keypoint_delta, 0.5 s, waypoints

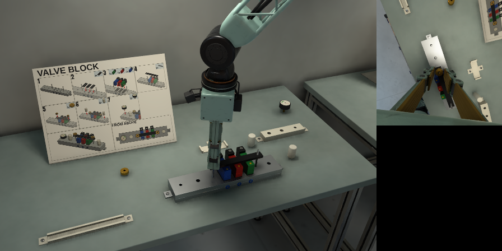R 83 715 849, 0 100 0, 12 0 99, 33. Camera 823, 1 58 81, 100 -1 0

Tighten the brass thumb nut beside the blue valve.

R500500500529500500469500500
